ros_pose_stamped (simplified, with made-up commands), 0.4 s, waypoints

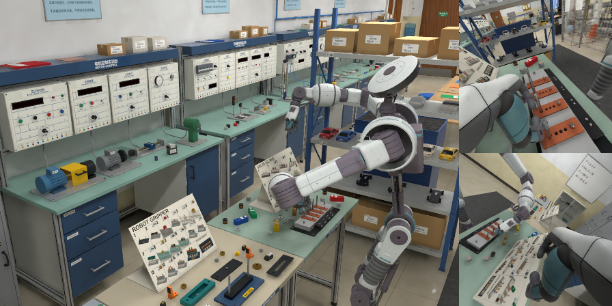R 598 -401 384, 0 0 -100, 17 99 0, 22, tips 24 29 133, 25 88 135, 9 54 92. L 405 -56 35, -30 9 -95, 19 98 3, 11, tips 24 -35 134, 26 -77 136, 9 -56 78. Base. Camera -56 2101 1169, 37 -86 -34, -92 -40 0
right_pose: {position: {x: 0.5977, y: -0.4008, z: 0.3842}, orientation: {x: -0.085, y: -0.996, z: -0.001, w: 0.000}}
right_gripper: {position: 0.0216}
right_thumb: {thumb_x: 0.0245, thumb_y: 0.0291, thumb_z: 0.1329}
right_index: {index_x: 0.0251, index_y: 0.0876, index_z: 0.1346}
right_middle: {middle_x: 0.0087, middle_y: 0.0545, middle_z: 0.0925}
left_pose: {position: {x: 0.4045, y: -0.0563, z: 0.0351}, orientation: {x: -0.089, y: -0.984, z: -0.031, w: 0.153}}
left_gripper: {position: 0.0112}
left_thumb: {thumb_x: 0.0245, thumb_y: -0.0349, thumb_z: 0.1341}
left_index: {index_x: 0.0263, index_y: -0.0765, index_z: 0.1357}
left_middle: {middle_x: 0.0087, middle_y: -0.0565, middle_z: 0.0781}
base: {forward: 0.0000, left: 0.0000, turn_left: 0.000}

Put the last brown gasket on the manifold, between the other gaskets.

right_pose: {position: {x: 0.5978, y: -0.4007, z: 0.3840}, orientation: {x: -0.085, y: -0.996, z: -0.001, w: 0.000}}
right_gripper: {position: 0.0219}
right_thumb: {thumb_x: 0.0245, thumb_y: 0.0290, thumb_z: 0.1328}
right_index: {index_x: 0.0250, index_y: 0.0876, index_z: 0.1345}
right_middle: {middle_x: 0.0087, middle_y: 0.0538, middle_z: 0.0922}
left_pose: {position: {x: 0.4045, y: -0.0563, z: 0.0349}, orientation: {x: -0.089, y: -0.984, z: -0.032, w: 0.153}}
left_gripper: {position: 0.0121}
left_thumb: {thumb_x: 0.0245, thumb_y: -0.0339, thumb_z: 0.1341}
left_index: {index_x: 0.0263, index_y: -0.0775, index_z: 0.1357}
left_middle: {middle_x: 0.0087, middle_y: -0.0565, middle_z: 0.0780}
base: {forward: -0.0001, left: -0.0002, turn_left: 0.000}
